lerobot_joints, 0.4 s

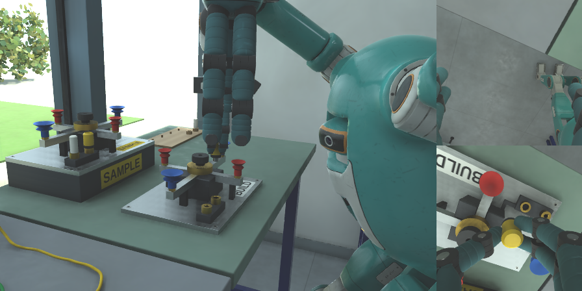R joints 150 28 -101 90 127 -69 -15, 415 109 957, -1 4 -100, -12 99 4, 10, tips 0 -14 144, 12 13 146, -12 13 146. L joints 45 129 -9 95 128 -97 101, 392 466 1088, 0 0 -100, 0 -100 0, 126, tips 0 75 145, 12 -74 147, -12 -74 147. Torso joints 386. Base. Camera 390 826 1150, 3 -96 -26, -100 -4 3
{"right_j1.pos": 149.5, "right_j2.pos": 28.2, "right_j3.pos": -101.1, "right_j4.pos": 90.3, "right_j5.pos": 126.9, "right_j6.pos": -69.1, "right_j7.pos": -15.5, "right_grip.pos": 8, "right_thumb_x.pos": 0.0, "right_thumb_y.pos": -13.9, "right_thumb_z.pos": 144.3, "right_index_x.pos": 11.5, "right_index_y.pos": 13.3, "right_index_z.pos": 146.4, "right_middle_x.pos": -11.5, "right_middle_y.pos": 13.0, "right_middle_z.pos": 146.1, "left_j1.pos": 44.7, "left_j2.pos": 129.4, "left_j3.pos": -8.6, "left_j4.pos": 94.6, "left_j5.pos": 127.6, "left_j6.pos": -97.3, "left_j7.pos": 100.9, "left_grip.pos": 100, "left_thumb_x.pos": 0.0, "left_thumb_y.pos": 75.1, "left_thumb_z.pos": 145.4, "left_index_x.pos": 11.5, "left_index_y.pos": -74.1, "left_index_z.pos": 146.5, "left_middle_x.pos": -11.5, "left_middle_y.pos": -74.1, "left_middle_z.pos": 146.5, "t1.pos": 385.9, "forward.pos": 0.0, "left.pos": 0.0, "turn_left.pos": 0.0}

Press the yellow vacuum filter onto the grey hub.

{"right_j1.pos": 146.3, "right_j2.pos": 21.4, "right_j3.pos": -103.1, "right_j4.pos": 87.8, "right_j5.pos": 124.1, "right_j6.pos": -63.9, "right_j7.pos": -12.9, "right_grip.pos": 0, "right_thumb_x.pos": 0.0, "right_thumb_y.pos": 15.1, "right_thumb_z.pos": 128.2, "right_index_x.pos": 11.5, "right_index_y.pos": -12.6, "right_index_z.pos": 133.4, "right_middle_x.pos": -11.5, "right_middle_y.pos": -11.3, "right_middle_z.pos": 133.9, "left_j1.pos": 44.8, "left_j2.pos": 129.4, "left_j3.pos": -8.8, "left_j4.pos": 94.6, "left_j5.pos": 127.6, "left_j6.pos": -97.3, "left_j7.pos": 100.8, "left_grip.pos": 100, "left_thumb_x.pos": 0.0, "left_thumb_y.pos": 75.1, "left_thumb_z.pos": 145.4, "left_index_x.pos": 11.5, "left_index_y.pos": -74.1, "left_index_z.pos": 146.5, "left_middle_x.pos": -11.5, "left_middle_y.pos": -74.1, "left_middle_z.pos": 146.5, "t1.pos": 386.0, "forward.pos": 0.0, "left.pos": 0.0, "turn_left.pos": 0.0}
